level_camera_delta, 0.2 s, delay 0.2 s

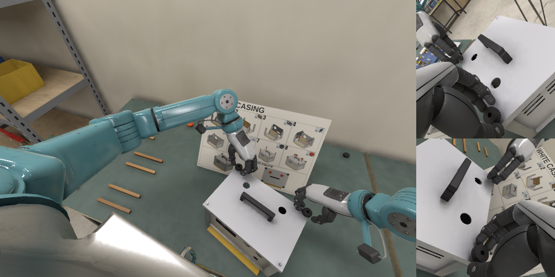R 271 508 192, 1 100 0, -56 1 83, 28, tips 15 25 124, 24 68 125, 6 68 125. L 101 507 339, -1 100 1, -70 -1 72, 28, tips 15 -25 124, 24 -68 125, 6 -68 125. Base. Head 28 48. Camera 1515, 0 74 67, 100 0 0

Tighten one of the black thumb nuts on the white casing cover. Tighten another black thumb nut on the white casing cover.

R499499500500400501501t500499500i500500500m500500500 L501499500500400499499t500500500i500500500m500500500 B500500500
